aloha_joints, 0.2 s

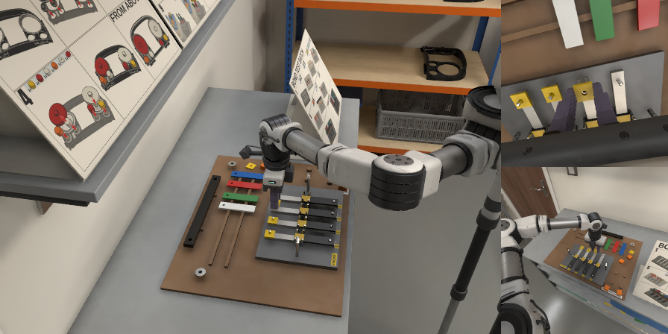R joints -57 102 99 108 81 78 -49, 719 32 59, 0 0 -100, 0 -100 0, 24. Torso joints 653. Base. Camera 573 1006 915, 17 -78 -60, -98 -20 -2
[-0.994, 1.777, 1.723, 1.887, 1.420, 1.363, -0.863, 0.22, 0.653, 0.000, 0.000, 0.000]

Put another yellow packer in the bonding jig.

[-0.991, 1.769, 1.733, 1.886, 1.429, 1.356, -0.864, 0.13, 0.653, 0.000, 0.000, 0.000]
